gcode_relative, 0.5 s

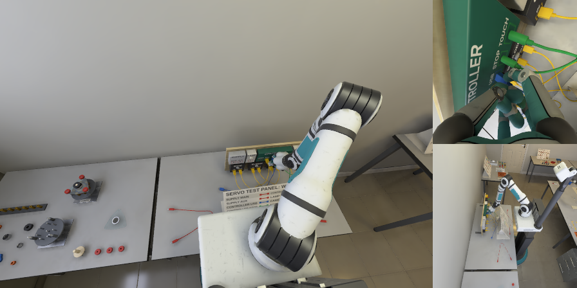R 494 -254 980, 52 2 -86, -67 62 -40, 22, tips 0 32 89, 11 -6 144, -6 -8 126, -11 10 145, 18 4 103. Base. Camera 16 174 1875, 59 -9 -80, -14 -99 0

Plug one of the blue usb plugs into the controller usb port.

G91 G1 X-0.4 Y0.1 Z0.2 A0.0 B0.0 C0.0 S33.4
M100 (index) 28.6 -11.8 11.5
M100 (ring) -18.5 21.8 12.0
M100 (base) -0.3 0.0 0.0
